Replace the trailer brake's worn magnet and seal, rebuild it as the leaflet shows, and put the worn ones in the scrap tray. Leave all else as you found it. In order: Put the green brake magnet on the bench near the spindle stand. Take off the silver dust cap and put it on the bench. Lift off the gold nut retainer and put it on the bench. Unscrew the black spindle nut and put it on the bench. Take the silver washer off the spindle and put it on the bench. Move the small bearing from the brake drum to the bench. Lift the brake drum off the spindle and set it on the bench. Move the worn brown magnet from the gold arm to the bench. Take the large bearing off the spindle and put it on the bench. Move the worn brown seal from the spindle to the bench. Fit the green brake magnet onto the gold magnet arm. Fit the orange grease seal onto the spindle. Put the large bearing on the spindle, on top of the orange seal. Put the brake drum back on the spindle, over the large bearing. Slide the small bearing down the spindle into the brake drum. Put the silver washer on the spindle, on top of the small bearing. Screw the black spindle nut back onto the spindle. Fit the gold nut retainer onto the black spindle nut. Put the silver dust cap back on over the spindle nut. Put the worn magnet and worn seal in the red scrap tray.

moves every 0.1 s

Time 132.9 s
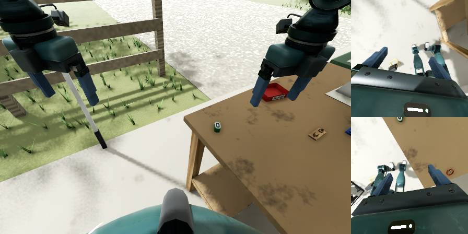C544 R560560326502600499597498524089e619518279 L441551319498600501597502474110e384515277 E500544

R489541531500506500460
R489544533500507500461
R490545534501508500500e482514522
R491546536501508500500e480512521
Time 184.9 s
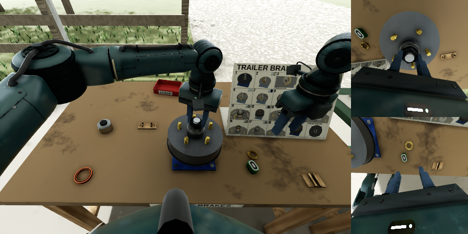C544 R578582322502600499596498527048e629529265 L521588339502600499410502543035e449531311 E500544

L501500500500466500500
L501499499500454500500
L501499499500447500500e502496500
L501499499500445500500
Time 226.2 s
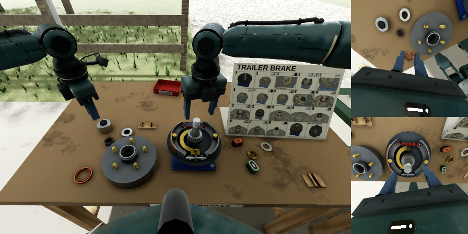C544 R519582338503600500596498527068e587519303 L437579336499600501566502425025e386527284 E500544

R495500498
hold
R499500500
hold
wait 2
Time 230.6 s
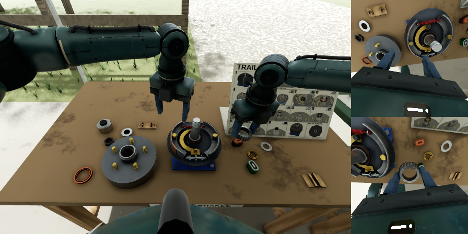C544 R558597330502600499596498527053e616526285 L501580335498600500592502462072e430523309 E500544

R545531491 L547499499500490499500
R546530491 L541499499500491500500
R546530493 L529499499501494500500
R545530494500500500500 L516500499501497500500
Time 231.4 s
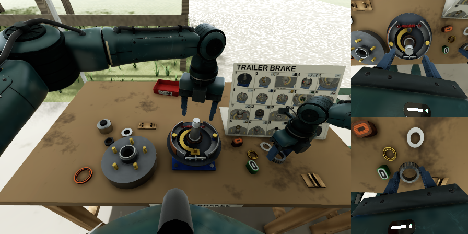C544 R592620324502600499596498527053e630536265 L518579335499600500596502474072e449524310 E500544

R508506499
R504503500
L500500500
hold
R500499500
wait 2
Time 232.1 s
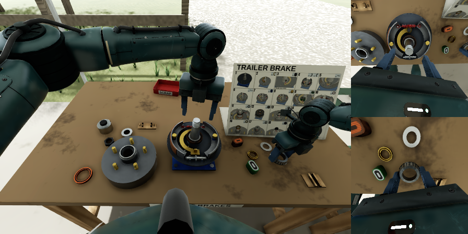C544 R594622324502600499596498527053e630537264 L518579335499600500596501474072e449524310 E500544

R500507500 L500506500
R500514501 L499514500
R500519501 L499525500
R500519500 L499532501e502513502
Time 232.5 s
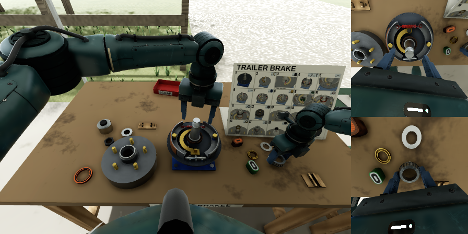C544 R594627325502600499596498527053e629538266 L518585335499600500596502474072e449527311 E500544

R500515500 L499536501
R501509500 L499535500
R500504500 L499531500
R500501500 L500525500
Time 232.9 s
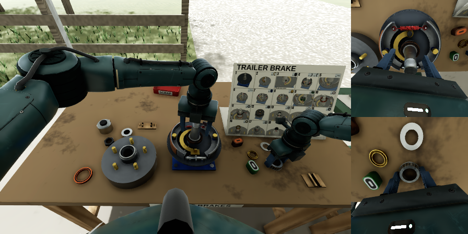C544 R594631324502600499596498527053e629540267 L517599335499600500596501474072e449534311 E500544

L501517500
L502510500
L501504500
hold
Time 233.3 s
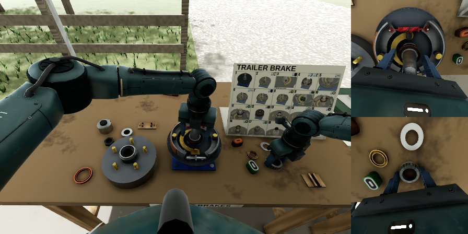C544 R594631325502600499596498527053e629540267 L518605335499600500596501474072e450537311 E500544

hold
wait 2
R500501500500501500514 L500500500500500500476
R500501500500502500511
hold
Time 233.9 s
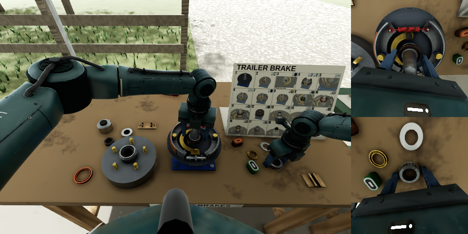C544 R594632324502600499597498526064e629540267 L518605335499600500596502474060e450537311 E500544

R500499501
R500493500500499500500
R499487499500498500500 L500499500
R491480498 L500494500
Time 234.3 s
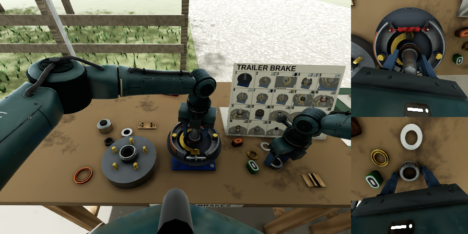C544 R594629324502600499596498527064e629539266 L518605335499600500596502474056e450537311 E500544

R481477496 L500486500500500500490
R469478494 L500474500
R462482492e494492512 L501463500e499477499
R461486492 L500456501
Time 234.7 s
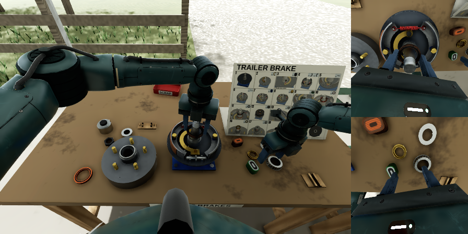C544 R582620322503600499596498527064e628536268 L518595335499600501596501474056e449531311 E500544

R465490492 L500454500
R476494494 L498454500
R486497497 L494458500
R493498499 L477478500
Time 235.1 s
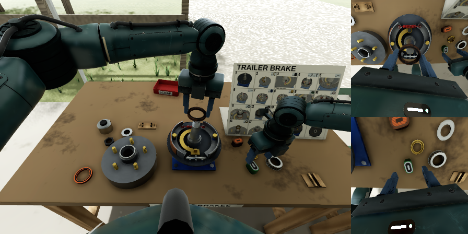C544 R571617320503600499596498527064e625535273 L517575335499600501596502474056e448522310 E500544

R496499499 L459500499e460496498
L448513499e450502496
L446516498e449506493
L447519497e453509491
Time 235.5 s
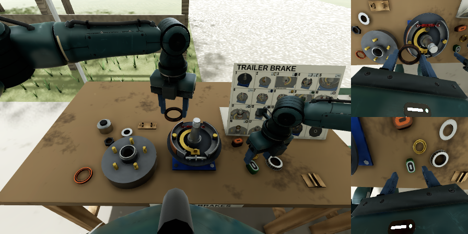C544 R570616320502600499596498527064e625535274 L497578335499600501596501474056e428522308 E500544

L448520498e455510488
L448520498e457509485
L448521498
L449521498
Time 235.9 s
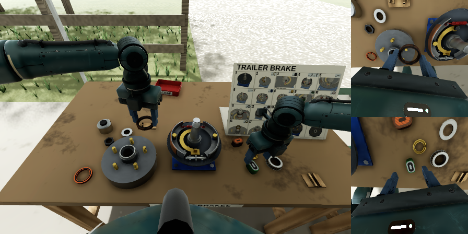C544 R570616319502600499596498527064e625535274 L474587334499600501596501473056e408526302 E500544

L449521497
L449521496
L448521496e466508473
L448521497e469506472
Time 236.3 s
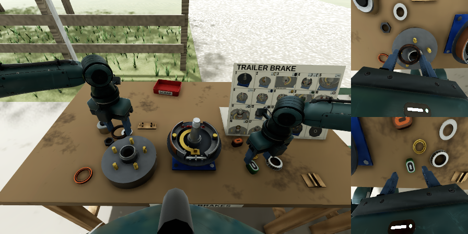C544 R570616319502600499596498527064e625536274 L451596333499600501596501474056e392532291 E500544

L449522498e474507473
Re500500500 L450524499
L452525500
L457530500
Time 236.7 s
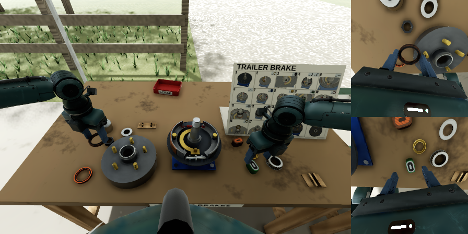C544 R570616319502600499596498527064e625535274 L432604332499600500596501473056e382534280 E500544

L465534500
L477526499
L487515498
L493507498
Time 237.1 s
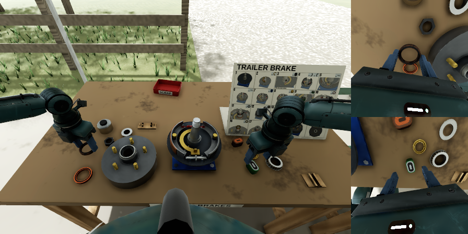C544 R570616319502600499596498527064e625535274 L419617332499600500596501474056e379539276 E500544

L496503499
L498501500
L499500500
hold
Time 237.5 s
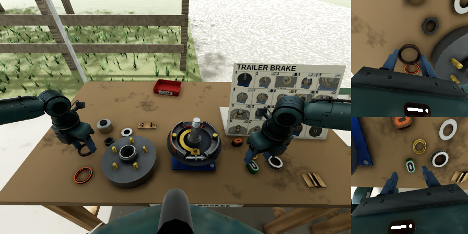C544 R570616319502600499596498527064e625535274 L417618331499600500596502474056e379539275 E500544

hold
hold
R501507499500500500478 L500507500
R502514499500499500500 L500514501
R502520499 L500519501
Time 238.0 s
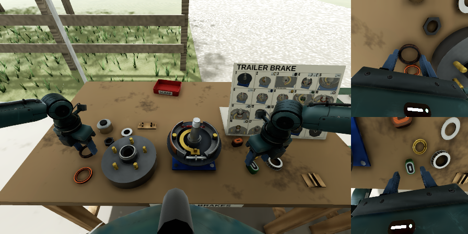C544 R570620319502600499596498528050e625536274 L417622332499600500596502474056e379540276 E500544

R501522499 L501521500
R501518499 L500517499
R500511500 L500510500
R500505500
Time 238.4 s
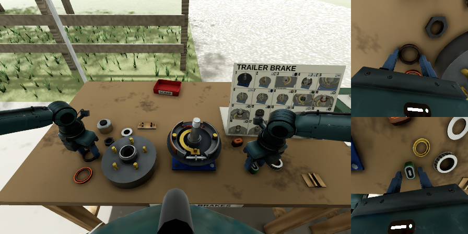C544 R570627319502600499596498528042e624539276 L418628332499600500596502474056e380543277 E500544

L500501500
hold
R500500500
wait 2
R500500500500500500473 L500501500500501500516
L500501500500502500500
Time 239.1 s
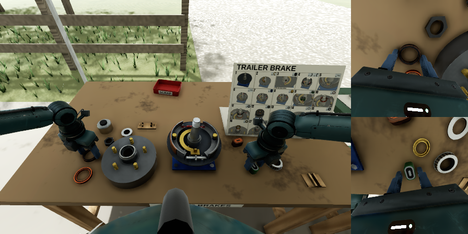C544 R570627319502600499596498528036e624539276 L418628332499600500596501473064e381543277 E500544

hold
L500499500
L499492500500499500500
R500499500 L499484498500498500500
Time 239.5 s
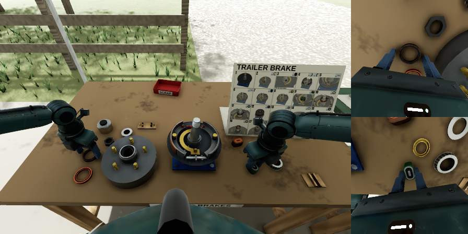C544 R571627319503600499596498528025e624539275 L417626331499600500596502473072e380543277 E500544

R500493499 L501479486
R500484499 L503479471
R498473500500498500500 L503485461
R494466500500496500500 L503492460e487494474
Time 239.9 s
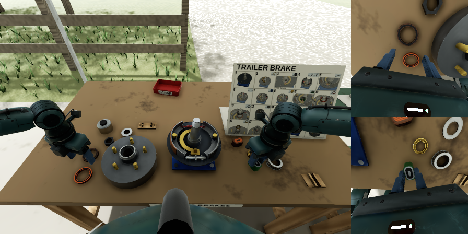C544 R570619319502600499595498530025e625537274 L418619319498600501596502473072e375540268 E500544

R486464501500491500500 L503496469
R479465501500485500500 L503497481
R475469502500482500500e491485513 L503499490
R475473502499482500500 L502500495
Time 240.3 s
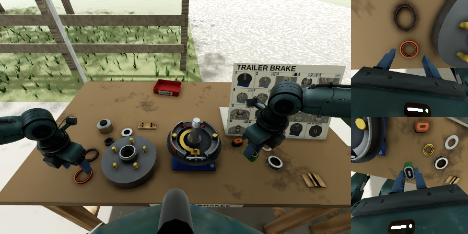C544 R561604319503600500586498550025e623531277 L420618311498600501596502474072e372539262 E500544

R476476502499482500500
R475478502500482500500 L500500499
R474480502500482500500
R472482501500482500500
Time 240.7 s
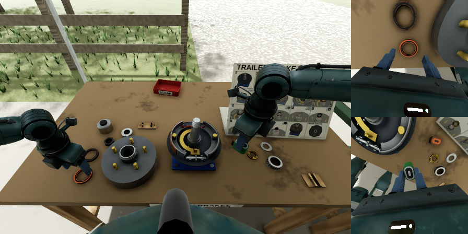C544 R550595320503600500570498572025e617527284 L420618310498600500596502474072e372539262 E500544

R473482501500482500500
R474482500500482500500
R474483501500482501500e482489514
R474484501500482501500e480489514
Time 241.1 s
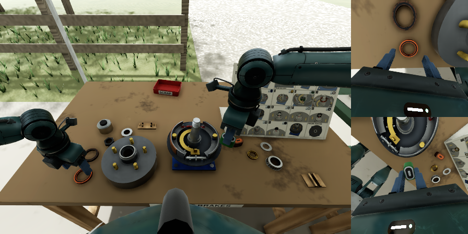C544 R538588320502600501548498588025e609523291 L420618310498600500596502474072e372539262 E500544

R473485502500481500500e478491515
R473488502500482500500e477494515
R474491502500482500500e479494513
R476494502501482501500
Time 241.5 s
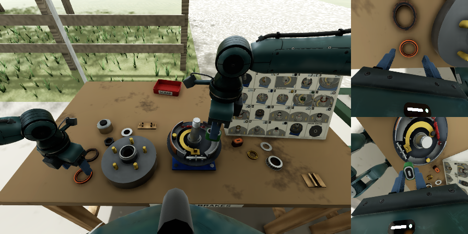C544 R528583320502600501525498597025e600520297 L420618310498600500596502474072e372539262 E500544

R477500502500482501500
R478509502500483500500
R483523505500488500500
R489532507500494500500
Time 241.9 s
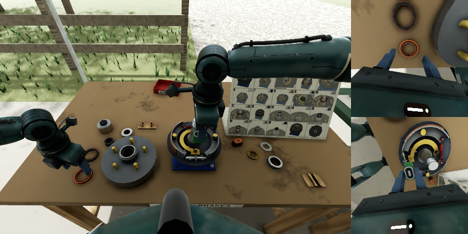C544 R520588321502600502501498600025e592522302 L420618310499600500596502474072e372539262 E500544

R496527506500498500500
R499517504
R500508502
R500504501
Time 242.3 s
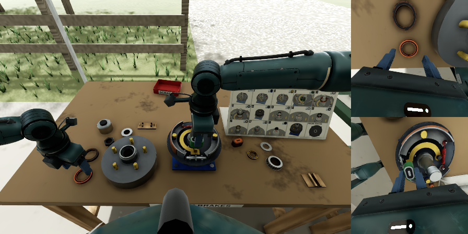C544 R518596323502600502499498600025e590527304 L420618310498600500596502473072e372539262 E500544

R500502501
hold
hold
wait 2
R500505499
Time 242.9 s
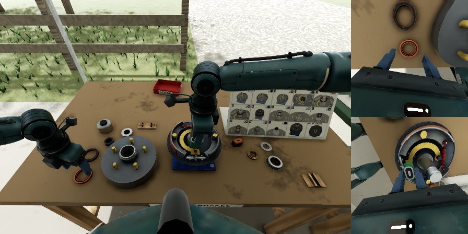C544 R518597323502600502500498600025e590528304 L420618310499600500596502474072e372539262 E500544

R500511498
R500513498
R500510499e498502501
R500507500
